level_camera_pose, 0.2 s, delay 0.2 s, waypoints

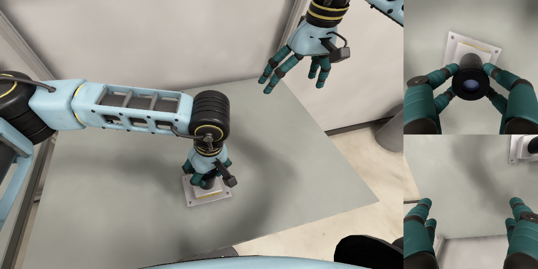R 218 278 360, 0 100 0, -99 0 -15, 112, tips 19 -66 131, 19 66 131, -19 66 131, -19 -66 131. L 13 444 197, 0 100 1, -86 0 -51, 33, tips 20 24 130, 19 -25 130, -19 -25 130, -19 25 130. Base. Camera 556, 0 81 58, 100 0 0
R554570340500600500401500485112t500500500i500500500m500500500r500500500 L503611299500600501414500449033t500500500i500500500m500500500r500500500 B500500500

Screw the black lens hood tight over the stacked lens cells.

L503611299500600500406500465042t500505500i500494500m500494500r500505500
